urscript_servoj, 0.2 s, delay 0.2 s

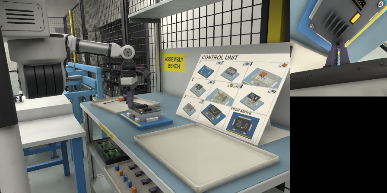R joints -80 108 92 119 75 79 -166, 636 142 917, 0 0 -100, -78 -62 0, 7. Torso joints 608. Base. Camera 48 -628 1145, 65 74 -20, 75 -66 -5
servoj([-1.3959, 1.8885, 1.6139, 2.0851, 1.3120, 1.3834, -2.9014])
rq_move(238)
set_torso([0.608])
set_base([0.000, 0.000, 0.0000])

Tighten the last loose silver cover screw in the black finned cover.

servoj([-1.4030, 1.8117, 1.5606, 2.0915, 1.3605, 1.4614, -2.0386])
rq_move(254)
set_torso([0.607])
set_base([0.000, 0.000, -0.0001])
